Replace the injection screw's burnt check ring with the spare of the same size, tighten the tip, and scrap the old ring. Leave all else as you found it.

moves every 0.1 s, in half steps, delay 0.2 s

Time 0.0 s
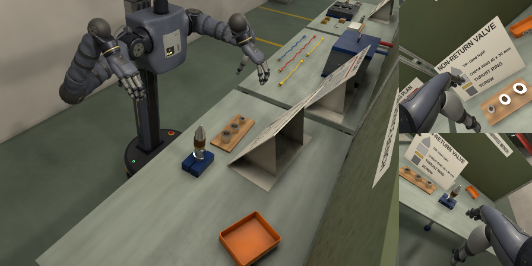C542 R442641459500600500580500440096t515488623i521606624m504606625r487607622l472604602e379659477 L557647504500600500420500560096t515512623i521394624m504394625r487393622l472396602e561640584

hold
B501500497
B503500489
R500500500 B506500478
B509500468
R498500498 L498500496 B511500458
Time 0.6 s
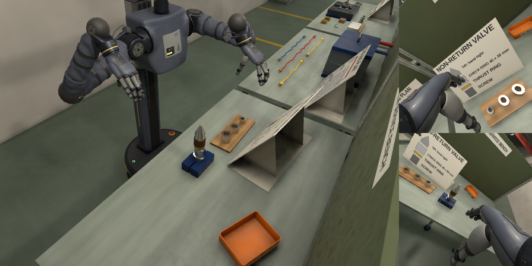C542 R440641459500600500579500439096t515488623i521606624m504606625r487607622l472604602e378659477 L556647501500600500421500562096t515512623i521394624m504394625r487393622l472396602e561640582

B513499449
R498500500 B516499440
L498500500 B518499434
R498502500 B519499429
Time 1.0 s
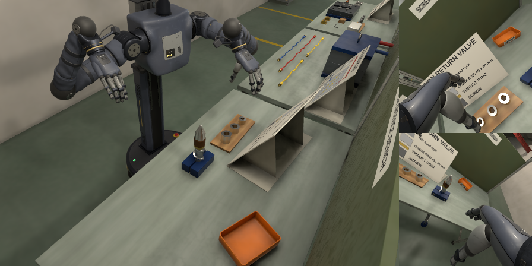C542 R425641458500600500570500428096t515488623i521606624m504606625r487607622l472604602e367659483 L546647483500600500430500572096t515512623i521394624m504394625r487393622l472396602e562640565

R498500500 B520499425
L498500500 B522498422
B522498420
B521498422
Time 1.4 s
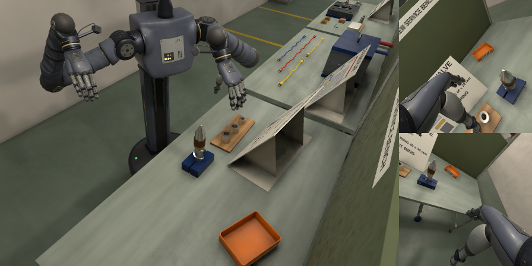C542 R401641460500600500553500415096t515488623i521606624m504606625r487607622l472604602e351659497 L525647458500600500448500585096t515512623i521394624m504394625r487393622l472396602e558640536

B521498424
B520498427
B519499432
B517499438
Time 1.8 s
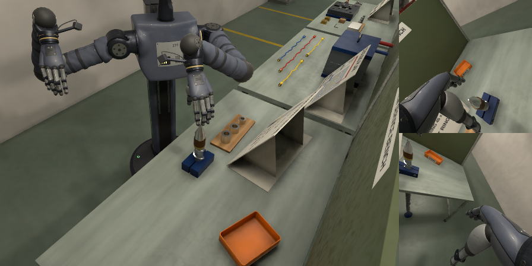C542 R374641469500600500528500404096t515488623i521606624m504606625r487607622l472604602e334659520 L493647435500600500472500596096t515512623i521394624m504394625r487393622l472396602e544640497

B515499444
L502498502 B513499452
R502500502 B510499462
B507499472
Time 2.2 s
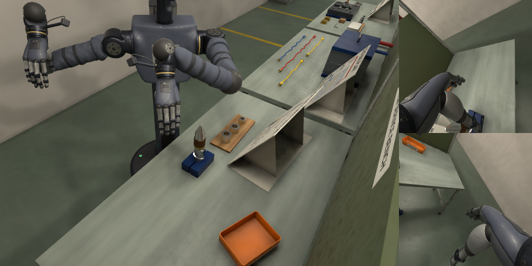C542 R360641477500600500513500401096t515488623i521606624m504606625r487607622l472604602e329659533 L471647425500600500487500599096t515512623i521394624m504394625r487393622l472396602e533640481

R504498500 L504500502 B505499483
R504498498 L506500502 B502500493
hold
hold
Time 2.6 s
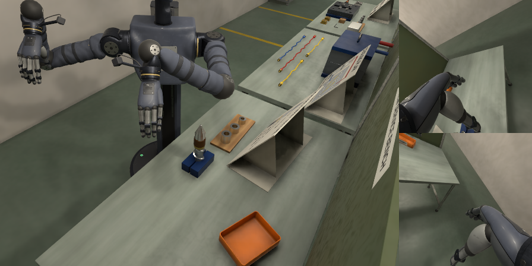C542 R354641482500600500506500400096t515488623i521606624m504606625r487607622l472604602e326659541 L461647422500600500495500600096t515512623i521394624m504394625r487393622l472396602e525640471

hold
hold
hold
hold
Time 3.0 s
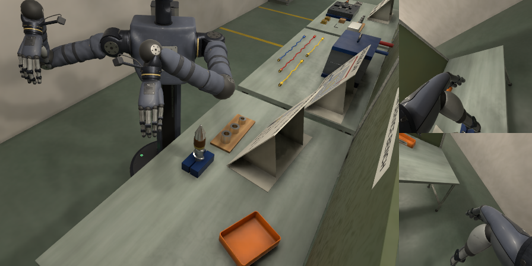C542 R354641482500600500506500400096t515488623i521606624m504606625r487607622l472604602e326659541 L462647422500600500495500600096t515512623i521394624m504394625r487393622l472396602e525640471

hold
L516500506500510500500e530496503
L532500513500522500500e556488506
L555498520500536500500e590488514
L573498526500548500500e607500525
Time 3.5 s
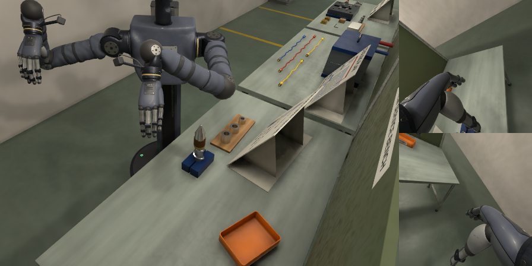C542 R354642482500600500506500400096t515488623i521606624m504606625r487607622l472604602e326659541 L463647423500600500498500600096t515512623i521394624m504394625r487393622l472396602e528640471

L585500530500556502500
L589500532502560502500
L585500530502556500500
L575500528500552500500
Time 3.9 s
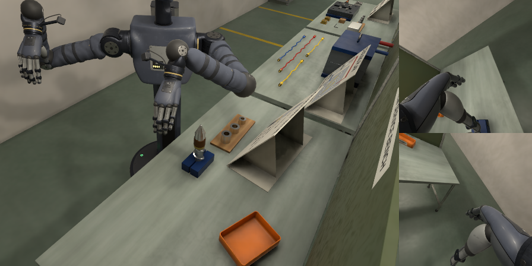C542 R354641482500600500506500400096t515488623i521606624m504606625r487607622l472604602e326659541 L479647429500600500536500593096t515512623i521394624m504394625r487393622l472396602e554643479

L561500524500544500500
L548500517500532500500
L532500511502520500500
L518500506502512500500
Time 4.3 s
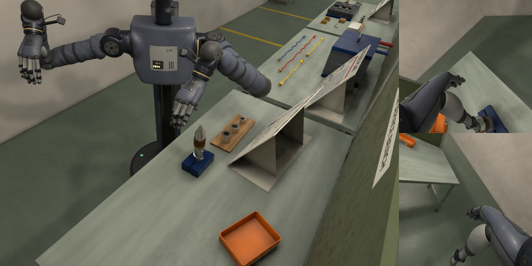C542 R354641482500600500506500400096t515488623i521606624m504606625r487607622l472604602e326659541 L493647435500600499564501577096t515512623i521394624m504394625r487393622l472396602e564646485

L508500502
L504500500500502500500
hold
hold
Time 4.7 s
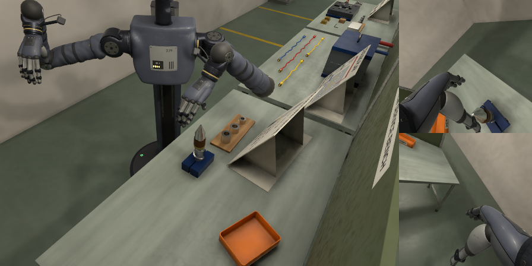C542 R354641482500600500506500400096t515488623i521606624m504606625r487607622l472604602e326659541 L498647436500600500572500569096t515512623i521394624m504394625r487393622l472396602e568647488

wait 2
Li501500500r500508501l500501501
Li502500500m501500500r500538496l502520507
Lm502500500r502563471l505552499
Li502500500r502555450l507563471
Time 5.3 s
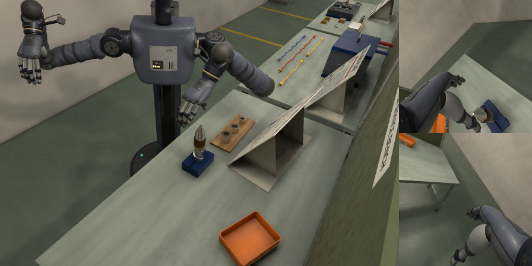C542 R354641482500600500506500400096t515488623i521606624m504606625r487607622l472604602e326659541 L498647436500600500572500569096t515512623i521394624m504394625r488395622l472396602e568648488

Lr502528451l505543452
Lr501505472l502514460
Ll501500484
Lr500499497l501500498
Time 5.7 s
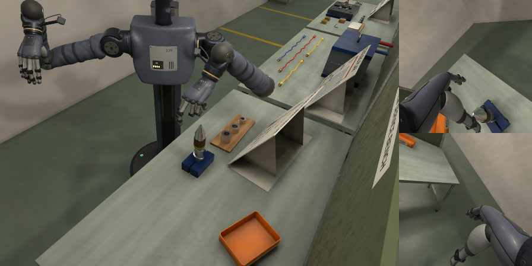C542 R354641482500600500506500400096t515488623i521606624m504606625r487607622l472604602e326659541 L498647436500600500572500569096t515512623i524395624m506394625r490460577l479462579e568648488

L502500500500510500500t500492501i500511501m500508500r500500498l500500497
L504502500500526500500t500488501i500515501m500512500
L506504500502548500500t500488501i500513500m500512500
L510506500502570500500t500495500i500504500m500510500
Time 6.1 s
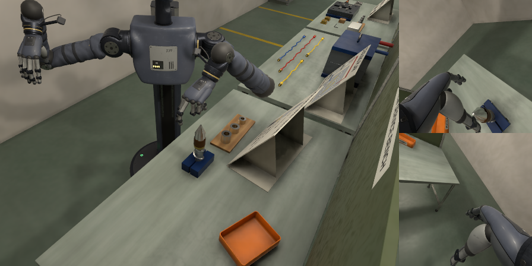C542 R354641482500600500506500400096t515488623i521606624m504606625r487607622l472604602e326659541 L498647436500600500574500567096t515511623i524397625m506395625r490459567l479462562e568648488

L512508500500586500500t500494500i500502500m500505500l501500500
L514508500500594500500t500495500i500503500m500501500
L512508500500598500500t501482500i499510500m500506499r500500498l501499498e471464477
L512510500500598500500t500493500i500503500m500504500r501500500l500500499e479432479
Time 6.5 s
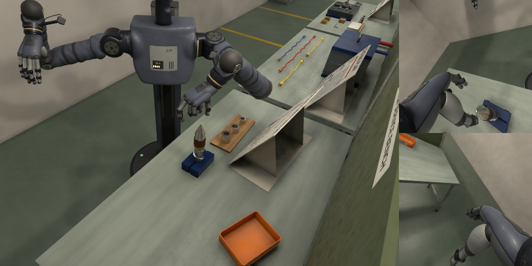C542 R354641482500600500506500400096t515488623i521606624m504606625r487607622l472604602e326659541 L500649437500600500597500524075t515499624i524409625m506409625r490460566l478461560e564649486

L514506500500594500500t500502500i500497500m500501500r500500501l500500501e477424481
Re500500500 L514506500500590500500r500500501l500500501e467428481
L510506500498582500500e466424489
L508506500500570500500i500499500e466414493
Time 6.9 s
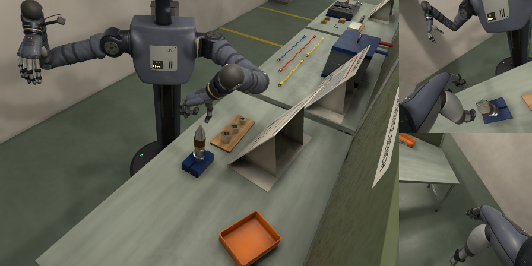C542 R354641482500600500506500400096t515488623i521606624m504606625r487607622l472604602e327659541 L503650437500600501584500446064t515491625i524413625m506412625r490460566l479461559e556633480

L508504500500558500500t500501500e466408499
L508504500500554500500e460406507
L508506500500554500500e446408509
L508506500500552500500e438414510
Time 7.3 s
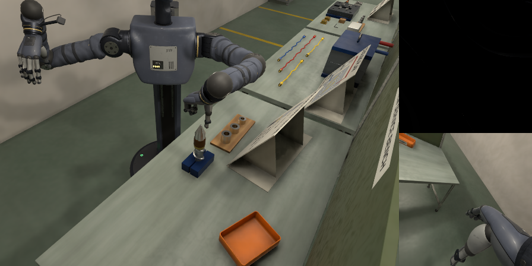C542 R354641482500600500506500400096t515488623i521606624m504606625r487607622l472604602e326659541 L505652437500600500552500415069t515495624i524410625m506411625r490460566l479461559e551619479

L506504500500538500500e450440511
L506502500500522500500e470468507
L506502500500510500500
L504502500500506500500
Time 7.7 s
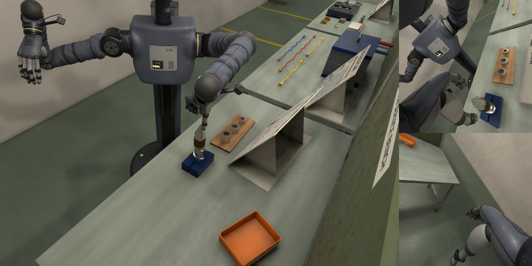C542 R354641482500600500506500400096t515488623i521606624m504606625r487607622l472604602e326659541 L506652437500600500519500402070t515496624i524410625m506411625r490460566l479461559e540602481

hold
hold
hold
L500514500t500495500i500505500m500505500
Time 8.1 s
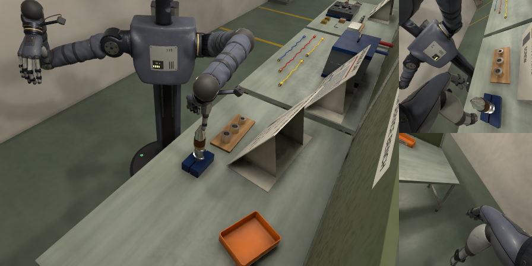C542 R354641482500600500506500400096t515488623i521606624m504606625r487607622l472604602e326659541 L507653437500600500513500401070t515496624i524410625m506411625r490460566l479461559e538601481

L500528500
L500542500i500505500m500505500e516530490
L498550500t500496500i500505500m500505500e520538489
L498552498t500496500i500505500
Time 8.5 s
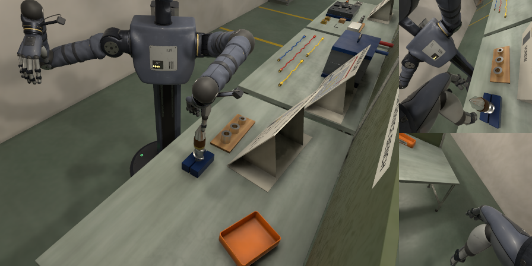C542 R354641482500600500506500400096t515488623i521606624m504606625r487607622l472604602e326659541 L507657437500600500513500401062t515492624i524415625m506415625r490460566l479461559e540604480

L500548500t500496500i500505500m500505500
L498536500t500496500i500505500m500505500
L498522500t500496500i500505500m500505500
L500510500t500496500i500505500m500505500
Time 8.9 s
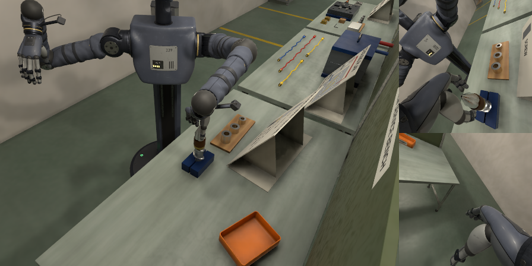C542 R354641482500600500506500400096t515488623i521606624m504606625r487607622l472604602e326659541 L506666437500600500513500401053t515488624i524420625m506420625r490460566l479461559e542609479

L500506502t500496500i500505500m501505500
Lt500496500i500505500m501505500
L502502500t500496500i500505500m500505500
Lt500496500i500505500m500505500
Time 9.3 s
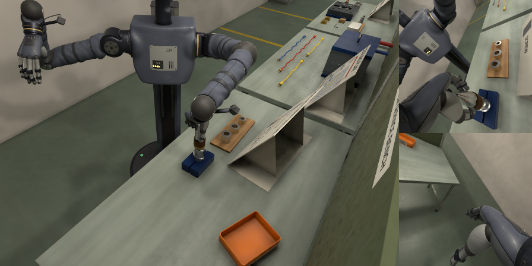C542 R354641482500600500506500400096t515488623i521606624m504606625r487607622l472604602e326659541 L506670437500600500513500401042t515483624i524426625m506426625r490460566l479461559e542611478

Lt500495500i500505500m500505500
L500500500t500495500i500505500m500501500
Lt500499500i500501500m500501500
L500500498500496500500t501487497i499506498m500507497r500500499l500500499
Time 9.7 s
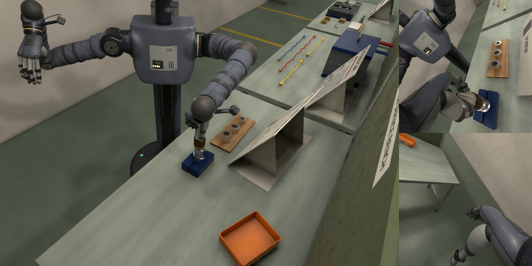C542 R354641482500600500506500400096t515488623i521606624m504606625r487607622l472604602e326659541 L506670437500600500513500401032t515479625i524432626m506431626r490460566l479461559e542611478

L500500500500484500500t502475492i498512496m499513495r500500497l501500497
L500500500500466500500t503466488i498518494m499517493
L500500500500434500500r500500497e554512517
L500500500498406500500i497518494m499518493r500500497l501500498e583520528
L498498500498392500500t509468489i496516495l500500498e603532541
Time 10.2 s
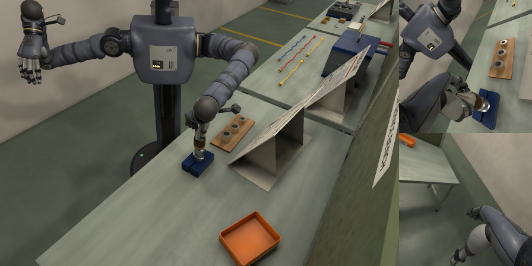C542 R354641482500600500506500400096t515488623i521606624m504606625r487607622l472604602e326659541 L506670437501600500532500405028t512476624i525433625m506432625r490460563l479461557e548612480

L496498496498388500500t514468489m499520493r500500497l500500498
L496498494498388502500t517468489i497513496r500500497l500500498
L498498496498388502500
L502500498498388502500t506467487i497517494m499516493r500499498l500499498e566474570
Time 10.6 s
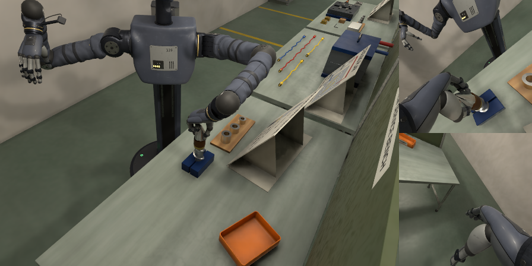C542 R354641482500600500506500400096t515488623i521606624m504606625r487607622l472604602e326659541 L506670437501600500589499455028t513476624i524434625m506432625r490460560l479461555e568616491

L502500500498392502500
L502500502498402500500t500467488r500499498l500499498e525444555
L500500500500412500500
L500500500500422500500e477414533
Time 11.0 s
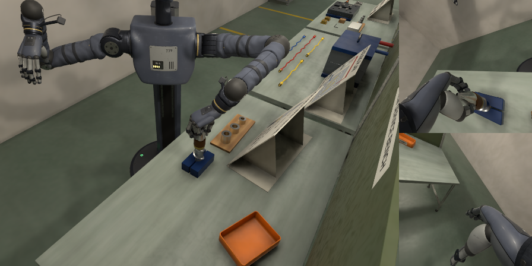C542 R354641482500600500506500400096t515488623i521606624m504606625r487607622l472604602e326659541 L506670437501600500597499525027t520476624i524433625m505434625r490459558l479460552e577611501

L500500500498434500500r499499499l500499499
L500500500498442500500t500469489i498517495m500514494
L500500500500444500500t499475492i499513496m501511495r499498499e448432511
L500500500502442500500t499477493m501510496e458456503
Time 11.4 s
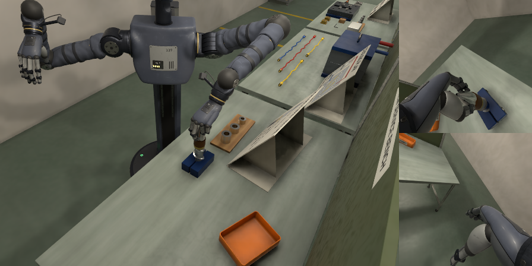C542 R354641482500600500506500400096t515488623i521606624m504606625r487607622l472604602e326659541 L506670437500600500563500578027t518476624i523433625m505434625r490459556l478459551e570589510

L502500500500438500500t500475492i498513496m500512495e466472497
L502500500500434500500t502477494i497512497m500512496e476490487
L500500500500430500500t502476492i497513496m499513495e485510476
L502500500500416500500t502477494i498512497e483526458
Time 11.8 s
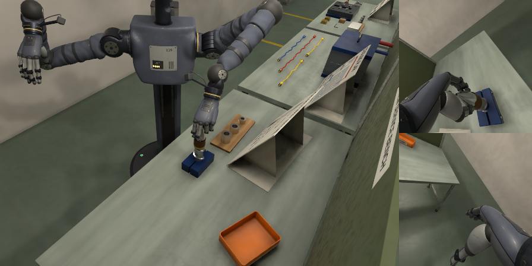C542 R354641482500600500506500400096t515488623i521606624m504606625r487607622l472604602e326659541 L506670437500600500529500596028t515476624i525434625m506432625r490457556l478458551e564583510

L502500500500400500500t502477493e474540439
L502500498500392500500t502476493i498513496m500513495e454538431
L502500500500390500500t503472491i497514496m500514495
L500500500500390498500t503468489i497516495m500515494
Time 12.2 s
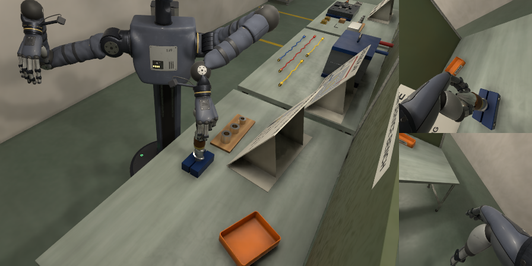C542 R354641482500600500506500400096t515488623i521606624m504606625r487607622l472604602e326659541 L506670437500600500458500591028t515476624i524434625m505433625r490457556l478458551e557590497

L500500502502394498500t502474492i498512496m500512495
L500500502502420500500t501491499i500504499m500504499
L500498502500450500500t500501500i500499500m500499500e462504485
L500498502500484500500t501503500i500498500m500498500
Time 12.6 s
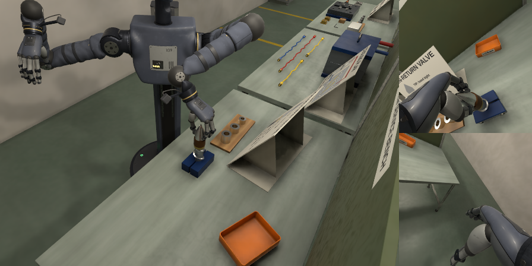C542 R354641482500600500506500400096t515488623i521606624m504606625r487607622l472604602e326659541 L506670436500600500409500541028t515476624i524434625m506433625r490457556l478458551e544591489

L500500502500514500500t501504500i500497500m500497500
L502500500500556500500t500505500i500497500m500497500
L502500500500592500500t500507500i499489500m500491500r500501504l500501504e567490534
L502498502500608500500i499491500r500501503l500501503
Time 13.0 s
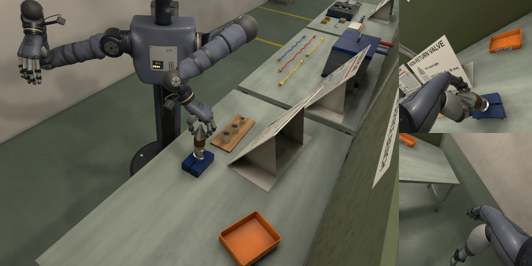C542 R354641482500600500506500400096t515488623i521606624m504606625r487607622l472604602e326659541 L506670437500600500403500526034t515479624i524431625m506430625r490457556l478458551e541592488

L502498502500612500500t500503500r500502507l501502506e597510549
L502500500500612502500m501499500r500501504l501501503
L500500500500610502500e597536551
L500500500500600500500r500500502l500500502
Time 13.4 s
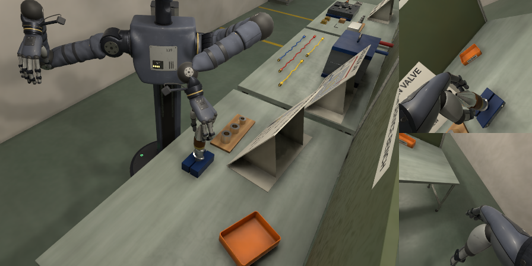C542 R354641482500600500506500400096t515488623i521606624m504606625r487607622l472604602e326659541 L506670437501600500447500585049t515485624i524421626m506421625r490459560l478460554e558592496

L502498500500590500500
L502500500500584502500r500500502
L500500498500578502500r500500502l501500502
L500500498500574502500e534568501
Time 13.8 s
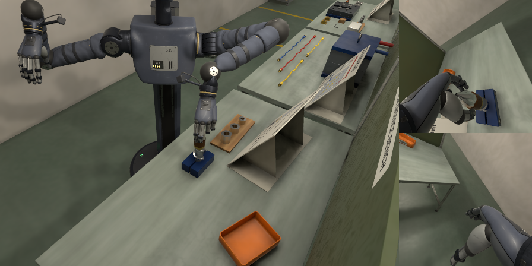C542 R354641482500600500506500400096t515488623i521606624m504606625r487607622l472604602e326659541 L506670437501600501528499596049t515485624i524421625m507421625r490459564l478461558e577602507

L500498498500576502500e530588491
L504500498500580502500e518590483
L504500498500582502500
L502502500500588500500
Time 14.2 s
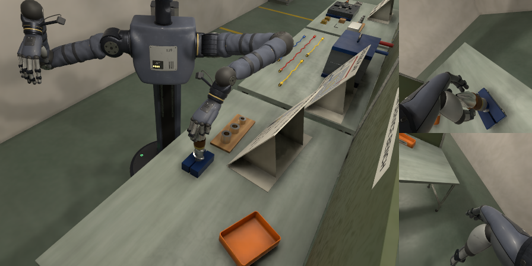C542 R354641482500600500506500400096t515488623i521606624m504606625r487607622l472604602e326659541 L506669437501600500576499566049t515485624i524421625m507422625r490459565l479461559e583618505

L498500500500596500500
L498500500500602500500e448522441
L498500500500608500500
L498500500500610500500
